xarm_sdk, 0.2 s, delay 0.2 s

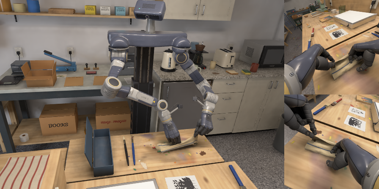R 463 98 26, -16 42 -90, 99 2 -17, 16, tips 15 25 124, 15 68 125, 6 43 75, -10 40 66, -21 39 60. L 498 185 82, -1 -44 -90, -99 14 -6, 0, tips 12 -40 125, 17 -51 126, 6 -45 63, -10 -43 56, -22 -42 51. Base. Camera 1336 -342 777, -87 21 -44, 21 98 5
right.set_servo_cartesian([462.9, 98.1, 25.7, -169.5, -24.4, 86.5])
right.set_gripper_position(143)
right.move_thumb(14.6, 24.6, 124.2)
right.move_index(15.3, 68.2, 124.6)
right.move_middle(6.3, 43.2, 74.7)
right.move_ring(-10.0, 40.4, 66.0)
right.move_little(-21.5, 38.9, 59.8)
left.set_servo_cartesian([498.4, 184.5, 81.9, -176.1, -25.6, -99.8])
left.set_gripper_position(0)
left.move_thumb(12.4, -39.7, 125.0)
left.move_index(16.8, -51.2, 125.6)
left.move_middle(6.3, -44.8, 62.6)
left.move_ring(-10.4, -43.1, 55.7)
left.move_little(-21.8, -41.7, 50.7)
base.move(0.0, 0.0, 0.0)

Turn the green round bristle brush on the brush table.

right.set_servo_cartesian([462.5, 95.6, 19.4, -168.6, -23.8, 85.9])
right.set_gripper_position(180)
right.move_thumb(14.8, 24.6, 124.2)
right.move_index(13.0, 75.9, 125.4)
right.move_ring(-10.0, 40.5, 66.1)
right.move_little(-20.9, 38.9, 59.1)
left.set_servo_cartesian([498.7, 185.0, 82.8, -176.2, -25.6, -99.8])
left.move_thumb(16.6, -53.9, 120.4)
left.move_index(18.4, -38.0, 120.9)
left.move_middle(6.3, -44.6, 63.2)
left.move_ring(-10.6, -43.5, 55.4)
left.move_little(-21.1, -40.9, 51.4)
base.move(0.0, 0.1, 0.0)
